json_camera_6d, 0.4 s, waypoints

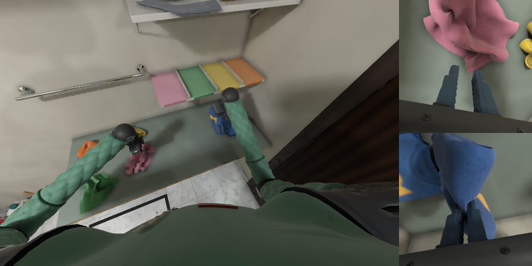R 127 -118 859, -12 31 94, -93 30 -22, 7. L -347 92 781, -7 43 90, -36 -85 38, 20. Base. Head -9 54. Camera 1603, 0 -58 -82
{"right": {"position": [0.127, -0.118, 0.859], "rotation": [0.347, 0.904, -0.251, -0.930, 0.297, -0.218], "gripper": 0.007}, "left": {"position": [-0.347, 0.092, 0.781], "rotation": [-0.929, 0.301, -0.214, -0.363, -0.849, 0.384], "gripper": 0.020}, "base": [0.000, 0.000, 0.000], "head": [-0.151, 0.949]}

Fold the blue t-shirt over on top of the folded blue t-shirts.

{"right": {"position": [0.155, -0.142, 0.846], "rotation": [0.348, 0.905, -0.246, -0.930, 0.299, -0.215], "gripper": 0.004}, "left": {"position": [-0.347, 0.092, 0.781], "rotation": [-0.929, 0.301, -0.214, -0.363, -0.849, 0.384], "gripper": 0.020}, "base": [0.000, 0.000, 0.000], "head": [-0.152, 0.947]}
